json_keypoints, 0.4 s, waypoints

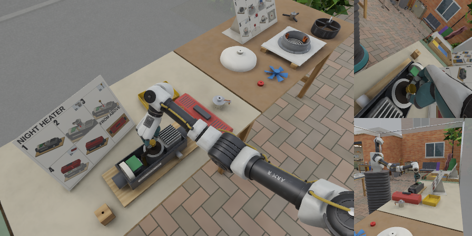R 562 -402 144, 0 0 -100, 31 95 0, 11, tips 15 28 124, 15 64 125, 7 45 63, -10 43 56, -22 42 51. Base. Camera 314 2 931, 19 -56 -80, -95 -31 -1
{"arm": {"points": [562.0, -402.4, 263.8, 557.7, -417.2, 143.7, 567.3, -387.3, 143.8], "thumb": [14.5, 28.4, 123.8], "index": [15.0, 64.5, 125.1], "middle": [6.7, 45.2, 62.6], "ring": [-10.1, 43.1, 55.8], "little": [-21.9, 42.0, 51.0]}, "base": [0.0, 0.0, 0.000]}

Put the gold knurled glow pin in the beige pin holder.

{"arm": {"points": [562.3, -402.2, 288.7, 559.6, -411.7, 168.7, 565.8, -392.6, 168.7], "thumb": [15.1, 45.9, 118.6], "index": [18.1, 45.5, 118.8], "ring": [-10.4, 42.5, 55.8], "little": [-21.5, 42.0, 51.2]}}
